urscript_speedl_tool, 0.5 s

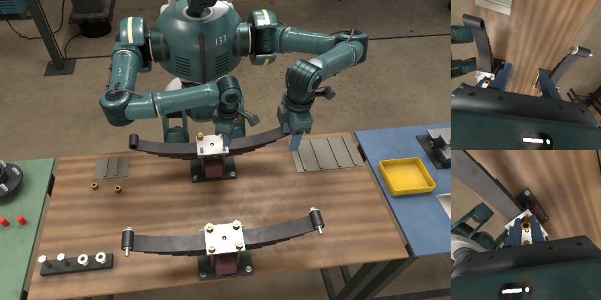R 14 825 724, 0 100 1, -30 1 -95, 18. L 182 692 615, 0 100 0, 14 0 -99, 57. Base. Camera 1004, 1 77 64, 100 -1 0

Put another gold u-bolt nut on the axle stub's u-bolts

speedl(in_tool([-0.013, 0.000, 0.012, -0.01, 0.02, -0.01]), a=5) # right
rq_move(255) # right
speedl(in_tool([0.000, 0.000, 0.000, 0.00, 0.00, 0.00]), a=5) # left
rq_move(123) # left
set_base([0.000, 0.000, 0.000])
